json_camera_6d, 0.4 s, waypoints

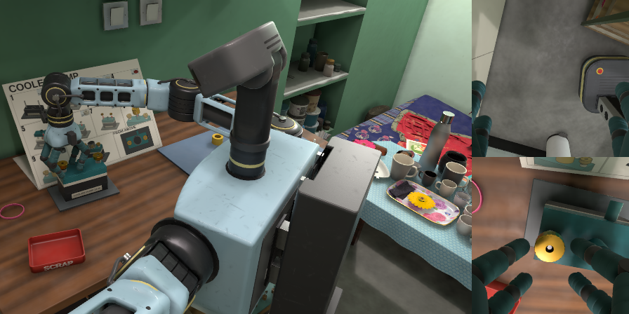R -444 25 1146, -11 83 55, 65 -36 67, 36, tips 19 -26 131, 19 26 132, -19 25 131, -19 -26 131. L -462 282 559, -11 83 55, 44 -45 77, 112, tips 19 66 131, 19 -66 131, -19 -66 131, -19 66 131. Base. Camera 811, 11 -83 -55
{"right": {"position": [-0.444, 0.025, 1.146], "rotation": [-0.755, -0.426, 0.498, 0.646, -0.358, 0.674], "gripper": 0.036, "thumb": [0.019, -0.026, 0.131], "index": [0.019, 0.026, 0.132], "middle": [-0.019, 0.025, 0.131], "ring": [-0.019, -0.026, 0.131]}, "left": {"position": [-0.462, 0.282, 0.559], "rotation": [-0.892, -0.324, 0.317, 0.440, -0.454, 0.775], "gripper": 0.112, "thumb": [0.019, 0.066, 0.131], "index": [0.019, -0.066, 0.131], "middle": [-0.019, -0.066, 0.131], "ring": [-0.019, 0.066, 0.131]}, "base": [0.000, 0.000, 0.000]}

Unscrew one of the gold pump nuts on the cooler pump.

{"right": {"position": [-0.458, 0.027, 1.139], "rotation": [-0.053, -0.556, 0.830, 0.993, 0.061, 0.104], "gripper": 0.035, "thumb": [0.019, -0.027, 0.131], "index": [0.019, 0.026, 0.132], "middle": [-0.019, 0.025, 0.131], "ring": [-0.019, -0.026, 0.131]}, "left": {"position": [-0.462, 0.282, 0.559], "rotation": [-0.892, -0.323, 0.317, 0.440, -0.454, 0.775], "gripper": 0.112, "thumb": [0.019, 0.066, 0.131], "index": [0.019, -0.066, 0.131], "middle": [-0.019, -0.066, 0.131], "ring": [-0.019, 0.066, 0.131]}, "base": [0.000, 0.000, 0.000]}
